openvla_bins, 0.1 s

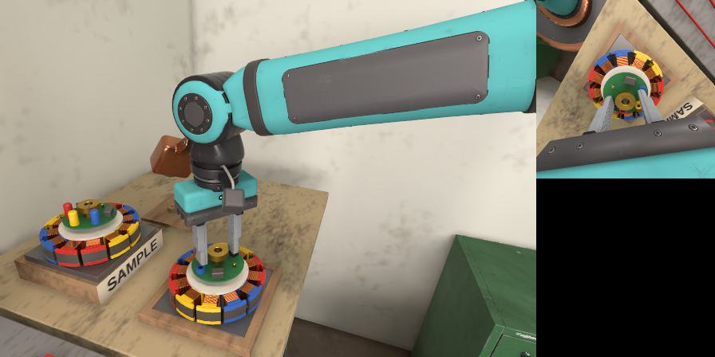R -79 112 489, -5 91 42, -82 20 -54, 43. Base. Camera 408, 6 -91 -42

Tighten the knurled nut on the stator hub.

128 128 128 130 93 111 100 128 128 128
